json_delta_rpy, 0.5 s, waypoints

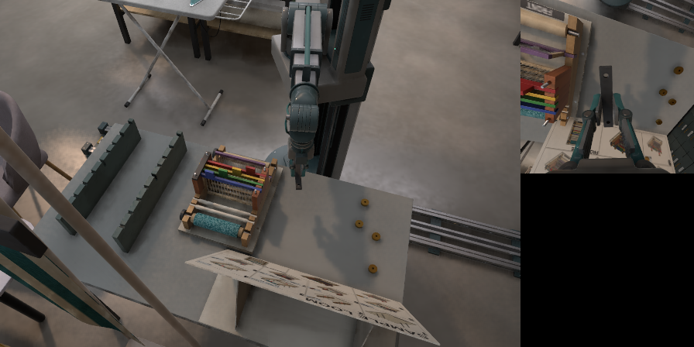R 232 548 189, -1 1 -100, -97 23 1, 17. Base. Camera 491 1188 1109, -13 -58 -81, -97 22 -1

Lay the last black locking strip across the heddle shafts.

{"arm": {"position": {"x": 110.0, "y": -9.3, "z": 15.5}, "rotation": {"roll": -0.2, "pitch": -0.2, "yaw": -17.7}, "grip": 0.00}, "base": {"forward": -0.1, "left": 0.1, "turn_left": 0.0}}
